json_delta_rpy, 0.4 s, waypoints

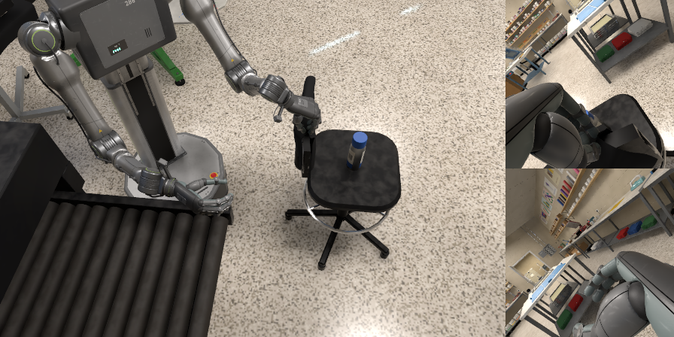R 758 -48 1048, 29 94 -17, 96 -29 0, 44, tips 18 25 148, 25 87 149, 5 87 149, -15 88 145, -33 90 130. L 700 359 978, -1 8 -100, -61 -79 -5, 5, tips 17 -43 147, 25 -67 150, 5 -63 147, -15 -65 144, -33 -64 130. Camera 1396 -335 2145, -48 30 -82, 61 79 -7

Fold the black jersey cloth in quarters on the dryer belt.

{"right": {"position": {"x": 0.1, "y": 0.3, "z": 0.0}, "thumb": {"thumb_x": 0.1, "thumb_y": 0.5, "thumb_z": 0.0}, "index": {"index_x": 0.0, "index_y": 0.1, "index_z": 0.0}, "middle": {"middle_x": 0.0, "middle_y": -0.2, "middle_z": 0.0}, "ring": {"ring_x": 0.0, "ring_y": -0.1, "ring_z": 0.0}, "little": {"little_x": 0.1, "little_y": -0.2, "little_z": 0.0}}, "left": {"position": {"x": -0.7, "y": 1.0, "z": -2.8}, "rotation": {"roll": 0.1, "pitch": 0.1, "yaw": 0.0}, "grip": 0.00, "thumb": {"thumb_x": 2.5, "thumb_y": -15.0, "thumb_z": -4.5}, "index": {"index_x": 0.0, "index_y": 12.1, "index_z": -4.1}, "middle": {"middle_x": 0.0, "middle_y": 1.8, "middle_z": -0.6}, "ring": {"ring_x": 0.0, "ring_y": 1.5, "ring_z": -1.0}, "little": {"little_x": 0.1, "little_y": 1.1, "little_z": 0.0}}}
